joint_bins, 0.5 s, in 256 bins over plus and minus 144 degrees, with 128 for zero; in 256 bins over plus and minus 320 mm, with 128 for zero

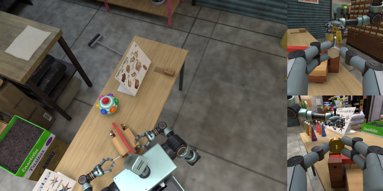R joints -19 16 104 105 -83 -5, 321 -72 190, 5 100 0, 100 -5 0, 19, tips 0 -18 144, 12 19 146, -12 18 145. L joints -13 28 95 117 -91 -9, 333 159 190, -5 -100 1, -100 5 -1, 14, tips 0 15 144, 12 -15 146, -12 -16 146. Torso joints 800. Base. Camera -167 3 1845, 43 -19 -88, -59 -80 -11

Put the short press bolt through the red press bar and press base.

128 127 128 127 128 128 8 128 128 128 128 128 128 128 129 128 128 128 128 128 128 128 1 128 128 128 128 128 128 128 128 128 128 128 128 128
